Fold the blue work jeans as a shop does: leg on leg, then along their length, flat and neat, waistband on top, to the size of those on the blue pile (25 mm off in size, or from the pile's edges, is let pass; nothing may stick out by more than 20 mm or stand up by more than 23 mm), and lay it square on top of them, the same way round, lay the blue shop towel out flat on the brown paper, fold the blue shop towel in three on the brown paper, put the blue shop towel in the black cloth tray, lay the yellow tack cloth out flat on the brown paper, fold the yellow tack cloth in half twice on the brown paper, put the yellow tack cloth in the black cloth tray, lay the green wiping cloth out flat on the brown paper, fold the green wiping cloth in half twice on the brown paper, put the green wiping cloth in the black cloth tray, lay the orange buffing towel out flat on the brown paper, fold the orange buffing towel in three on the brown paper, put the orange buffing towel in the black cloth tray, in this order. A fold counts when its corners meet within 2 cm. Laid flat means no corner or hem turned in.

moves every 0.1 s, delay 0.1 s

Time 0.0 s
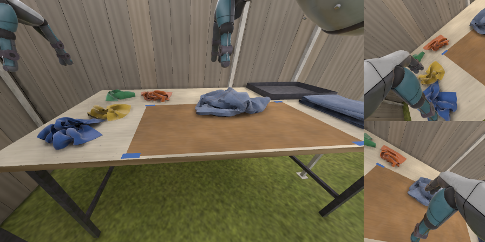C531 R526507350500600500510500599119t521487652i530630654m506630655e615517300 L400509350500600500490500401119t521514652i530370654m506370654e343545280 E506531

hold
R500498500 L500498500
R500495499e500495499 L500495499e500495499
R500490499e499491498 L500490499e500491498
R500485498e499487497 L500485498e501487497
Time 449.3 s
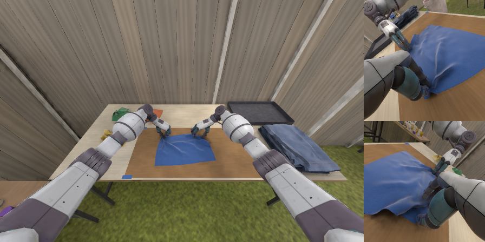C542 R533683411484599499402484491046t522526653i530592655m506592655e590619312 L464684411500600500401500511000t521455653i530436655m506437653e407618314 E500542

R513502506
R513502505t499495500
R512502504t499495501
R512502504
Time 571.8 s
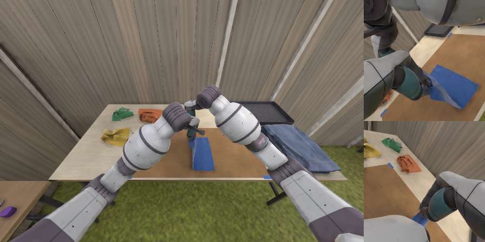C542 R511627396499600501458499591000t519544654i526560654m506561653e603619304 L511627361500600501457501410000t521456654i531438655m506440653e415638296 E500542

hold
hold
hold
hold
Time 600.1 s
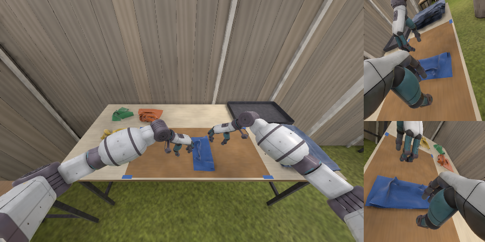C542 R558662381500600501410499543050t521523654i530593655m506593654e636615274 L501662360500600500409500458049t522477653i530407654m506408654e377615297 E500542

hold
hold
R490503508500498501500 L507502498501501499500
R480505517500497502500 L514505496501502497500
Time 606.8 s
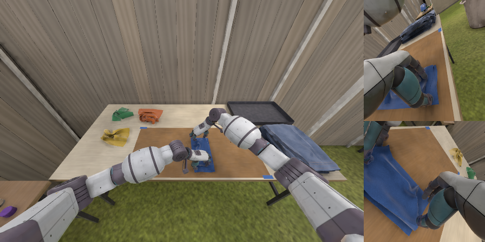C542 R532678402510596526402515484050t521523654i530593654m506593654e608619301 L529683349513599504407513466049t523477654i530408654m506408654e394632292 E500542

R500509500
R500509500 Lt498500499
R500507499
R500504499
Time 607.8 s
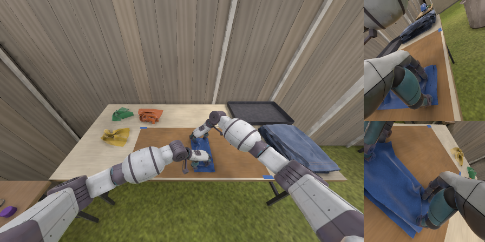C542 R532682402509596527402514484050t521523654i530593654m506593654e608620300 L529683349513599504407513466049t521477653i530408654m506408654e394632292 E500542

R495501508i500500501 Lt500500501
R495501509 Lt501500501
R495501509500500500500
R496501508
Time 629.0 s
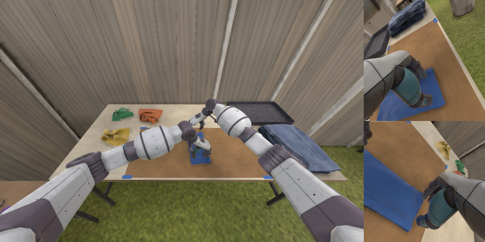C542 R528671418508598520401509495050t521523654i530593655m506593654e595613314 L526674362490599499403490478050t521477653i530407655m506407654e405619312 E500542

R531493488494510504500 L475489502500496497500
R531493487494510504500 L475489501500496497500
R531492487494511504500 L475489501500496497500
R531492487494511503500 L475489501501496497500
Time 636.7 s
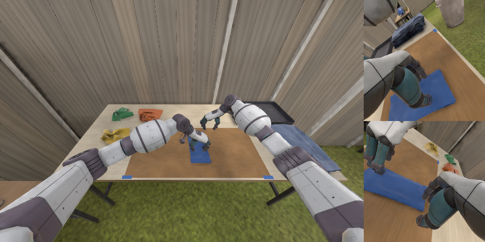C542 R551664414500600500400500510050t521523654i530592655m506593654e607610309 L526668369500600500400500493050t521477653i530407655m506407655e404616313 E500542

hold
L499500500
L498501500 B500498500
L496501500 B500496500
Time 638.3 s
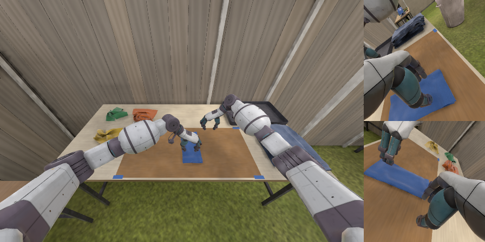C542 R551664415500600500400500510050t521523654i530592655m506593654e606610310 L511668369500600500400500493050t521477653i530407655m506407655e392614309 E500542

L484500500 B500484500
L484500500 B500484500
L485500500 B500485500
L486500500 B500486500
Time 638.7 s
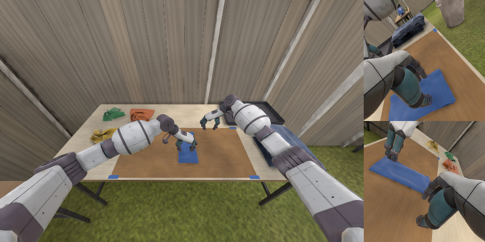C542 R551664414500600500400500510050t521523654i530592655m506593654e606610310 L504668370500600500400500493050t521477653i530407655m506407655e386613306 E500542

L486500500 B500487500
L487500500 B500487500
L489501500 B500488500
L491501500 B500490500
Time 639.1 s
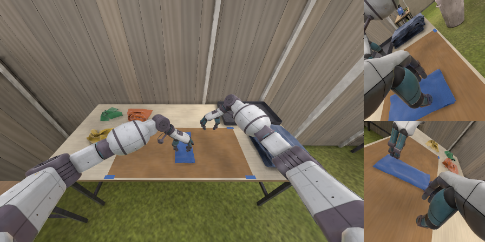C542 R551664414500600500400500510050t521523654i530592655m506593654e606610310 L499668370500600500400500493050t521477653i530407655m506407655e383612304 E500542

L492500500 B500492500
L492500500 B500494500
L494500500 B500495500
L497500500
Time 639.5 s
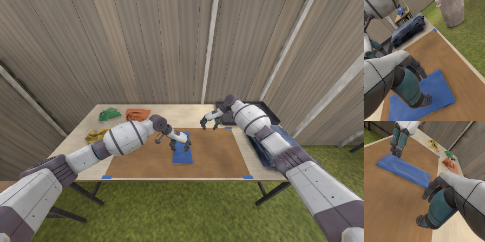C542 R551664414500600500400500510050t521523654i530592655m506593654e606610310 L495668370500600500400500493050t521477653i530407655m506407655e380612302 E500542

B500499500
hold
L499500501
hold
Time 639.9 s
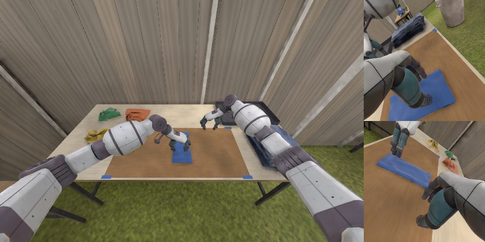C542 R551664414500600500400500510050t521523654i530592655m506593654e607610310 L495668370500600500400500493050t521477653i530407655m506407655e380612302 E500542

hold
hold
R499500493t500502500i500498500m500498501 L501502500t500503500i500498500m500498500
R498500487500501501500t500504499i500497499m500499500 L501503500t500506500i500494500m500494500
R499500484t500502500i500499500 L501504500t500509500i500491500m500491500
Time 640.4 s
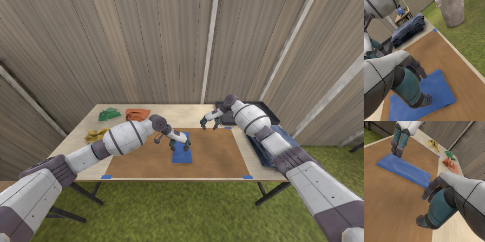C542 R551664413500600500400500510049t521523654i530592655m506593654e607610309 L495669370500600500400500493050t521477653i530407655m506406655e381612302 E500542

R499499484m500499500 L501504500t500511500i500489500m500489500
R498499485500501501500 L502504500500501500500t500511500i500489500m500490500
R498500485 L502504500
R499500485500501501500 L501504501
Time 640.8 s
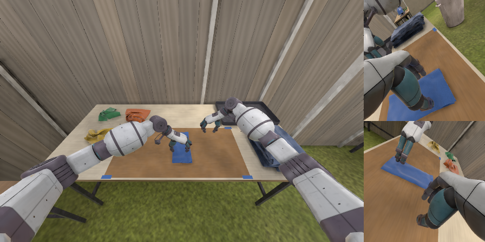C542 R549664407499600501401499511046t521525653i530591655m506592655e612613303 L495670370500600500400500494073t521489653i530395655m506395655e381613302 E500542

R499499485500501502500 L501504501
R498500484 L501503500
R498500484 L501504500500501499500
R498500485500500501500 L501504501
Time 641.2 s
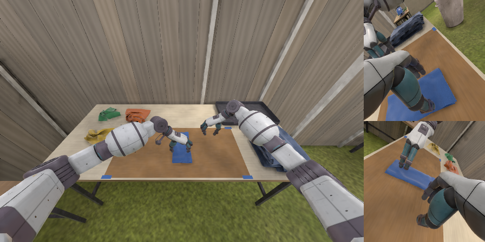C542 R549664400497600501401497513046t521525653i530591655m506591655e617616297 L496672370500600500400500494081t521493653i530391655m506392655e382613302 E500542

R498500485500501501500 L501504501
R498500485500501501500 L502504500
R498500485499501502500 L502505500
R498499485 L501504500
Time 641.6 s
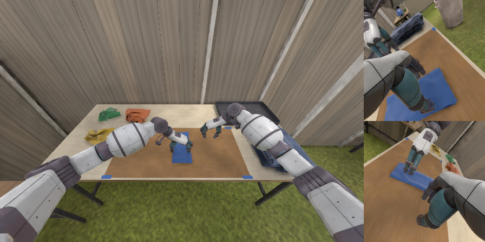C542 R548664393496600501401496513046t521525653i530591655m506591655e621617291 L497674370501600500400501495081t521493653i530391655m506392655e383614302 E500542

R498500485500501501500 L501503500
R498500485 L501504500500501500500
R498500484500501501500 L502504500
R498499485 L502504501
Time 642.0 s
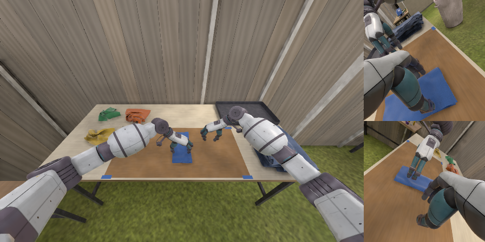C542 R547664386495600501401495515046t521525653i530591655m506591655e624619286 L497675370501600500400501496081t521493653i530391655m506392655e384615302 E500542

R499500485500500501500 L502504501
R498500485500500502500 L501504500
R498500485500501502500 L501504500
R498500485e510498489 L501504501
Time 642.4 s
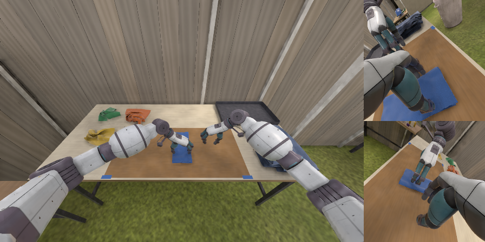C542 R546663380493600502401493516046t521525653i530591655m506591655e627619281 L498677371501600500400501496081t521493653i530391655m506392655e385616302 E500542

R498500485 L502504501500501499500
R498500485500501501500 L502503500
R498500485 L501504500
R499499487500501502500 L500504500
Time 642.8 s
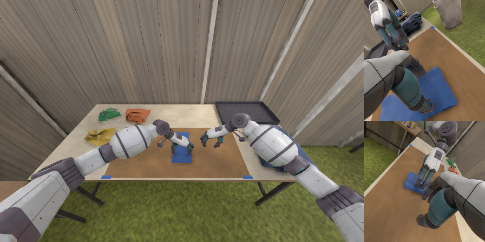C542 R545663373492600502402492517046t521525653i530591655m506591655e631619275 L498679371502600500400502497081t521493653i530391655m506392655e386616302 E500542

R500501489500501503500 L500504500
R501502490 L500504501
R501502491500501502500 L500504501
R501501492500501503500 L500504500
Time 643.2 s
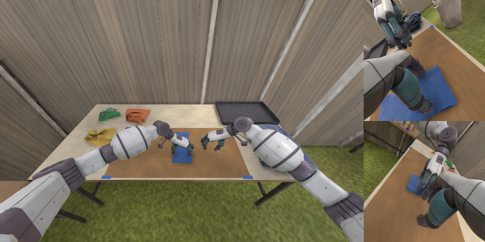C542 R545664368490599503402489518046t521525653i530591655m506591655e634619270 L499680371502600500400502497081t521493653i530391655m506392655e386617302 E500542

R500501491500501503500 L500504499
R500501490500501502500 L500504499
R501501491500501502500 L499505500
R501501491500501502500 L500505500
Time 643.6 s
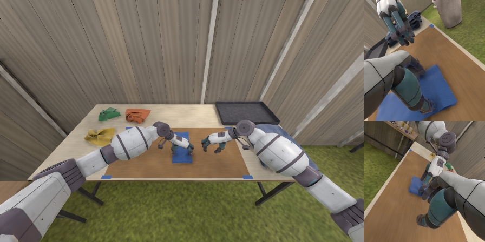C542 R545664364486599503403486520046t521525653i530591655m506591655e636619266 L499682371502600500400502497081t521493653i530391655m506392655e386618302 E500542

R501501491501500502500 L500504500
R500501495501500502500 L500502500
R500501498 L500502500
hold
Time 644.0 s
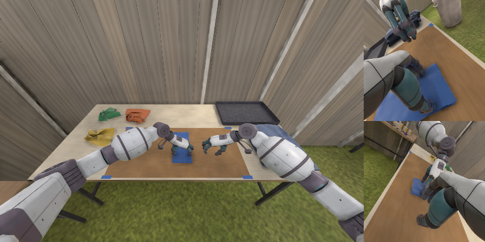C542 R545664361483598504404482521046t521525653i530591655m506591655e638619262 L498684371501600500400501497081t521493653i530391655m506392655e387618302 E500542

hold
hold
Lm499499500
R500501497500500501500 L500501496
R498503491501501503500 L500501490t501499500
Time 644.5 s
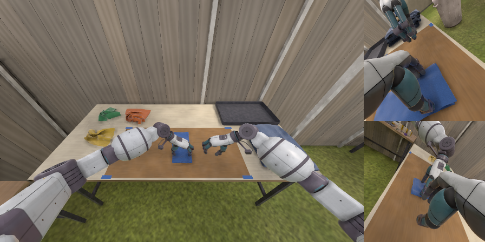C542 R545664360483598504404482521046t521525653i530591655m506591655e638620262 L499684371501600500400501497082t521493653i530391655m506392655e387618302 E500542

R497505485501501505500 L500501485
R497505483502501506500 L500501483500501500500
R498505484502502507500 L500501484i500501500
R497505484501501507500 L501501485
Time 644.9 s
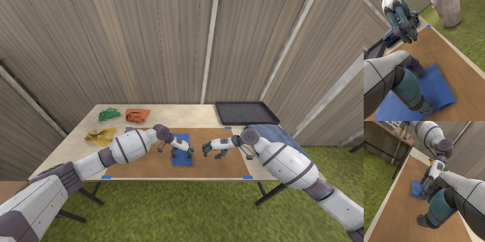C542 R544666355477597506405476522046t521525653i530591655m506591655e640620255 L499684365501600500400501497081t521493653i530391655m505391655e384619299 E500542

R496505485501501506500 L501501484i500501499m501500499
R496506485502501506500 L500501484
R497506484502501506500 L500501484500501500500t502500500
R497505484501501506500 L501501484e493498495
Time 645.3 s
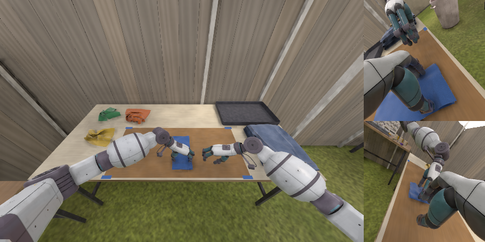C542 R541668348467594509409466523046t521525653i530591655m506591655e641622245 L499684359501600500400501498081t521493653i530392654m506391654e382619296 E500542

R497505484501501506500 L501501484i500499501m500500501
R497505485502502506500 L500500485
R497506484502502506500 L500500484
R497505484502501506500 L500500484
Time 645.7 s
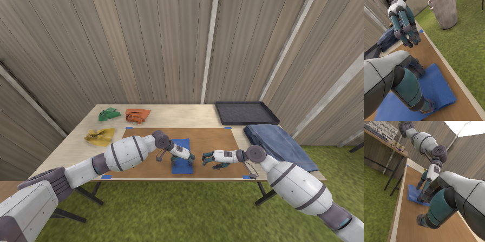C542 R540670342459591512413458524046t521525653i530591655m506591655e641624236 L499684352501600500400501499082t522493653i530391655m506391654e379619294 E500542

R497505484501501506500 L501501484
R497506485501501506500 L501501485500501500500
R497506484501501506500 L500501485
R497506484502501506500 L500501485t500500499
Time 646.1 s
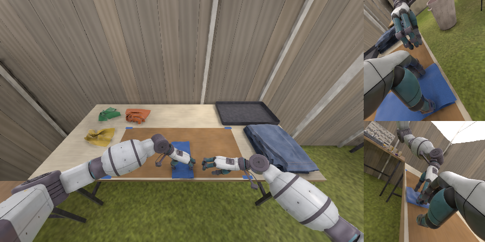C542 R538672335451586515417449524046t521525653i530591655m506591655e640626227 L499684345501600501400501499082t522493653i530391655m506391655e376620291 E500542

R497506484502501506500 L501501484
R496506484501501506500 L501501484499501500500t499500500i500501500
R497506485501501506500 L500500485
R497506485502501506500 L500500485
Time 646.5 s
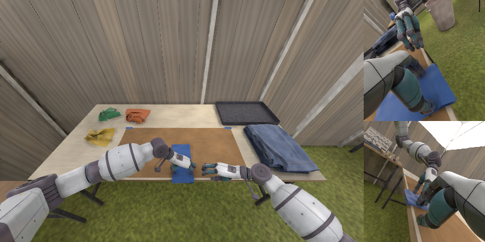C542 R536674328444581518423441524046t521525653i530591655m506591655e637629217 L499684339501600500400501500081t522493652i530391655m506391655e374620288 E500542

R497505488501501505500e493505483 L501501488
R498502494 L500501494
hold
hold
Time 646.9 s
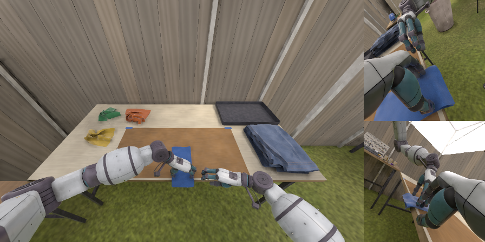C542 R535676323439577520427436524046t521525653i530591655m506591655e634631210 L499684334501600500400501500081t521493653i530391655m506391655e373621286 E500542

hold
hold
hold
hold
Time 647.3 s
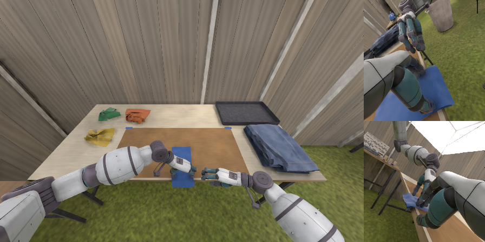C542 R535676323439577520427436524046t521525653i530591655m506591655e634631210 L499684334501600500400501500081t521493653i530391655m506391655e373621286 E500542

hold
Li500500499
hold
Lt500501501m499500500
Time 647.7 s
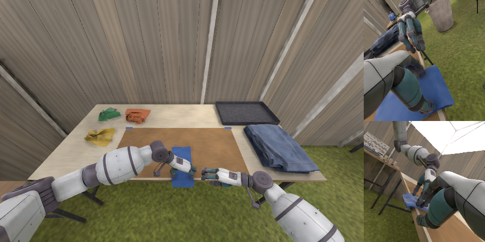C542 R535676323439577520427436524046t521525653i530591655m506591655e634631210 L499684334501600500400501500081t521493653i530392655m506391655e373621286 E500542

hold
Li500500501
hold
Lt500503500i500503501
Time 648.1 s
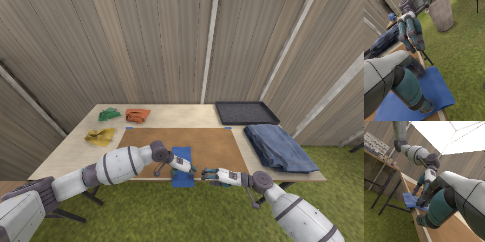C542 R535676323439577520427436524046t521525653i530591655m506591655e634631210 L499683334501600500400501500081t521493654i530391654m505391655e373621286 E500542

Lt500499500i500505500m501502500
Lt500494500i500507500m501503500
Lt501489500i500508500m501504500
Lt500491500
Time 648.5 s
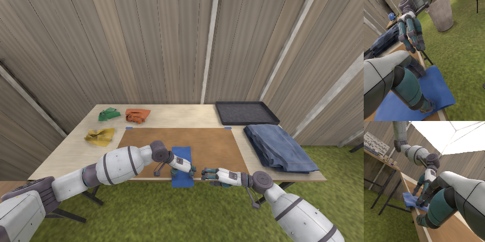C542 R535676323439577520427436524046t521525653i530591655m506591655e634631210 L499683334501600500400501500076t521491654i530397655m506393655e373621286 E500542

Li500505499m500504499
Lt500497499i500504499m500505499
Lt500499499m500504500
Lt500499499i500502500m500504500
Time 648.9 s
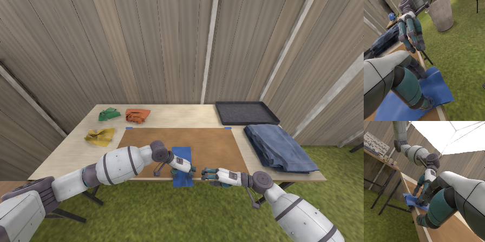C542 R535676323439577520427436524046t521525653i530591655m506591655e634631210 L499684334501600500400501500064t522485654i530403654m506398654e373621286 E500542

hold
Li500502500m500503500
hold
hold
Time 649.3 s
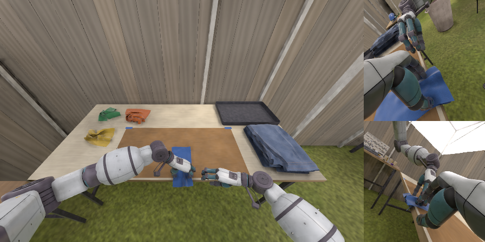C542 R535676323439577520427436524046t521525653i530591655m506591655e634631210 L499684334501600500400501500062t522485653i530404654m506401654e373621286 E500542

L500501503
L500501506
L500501505
hold
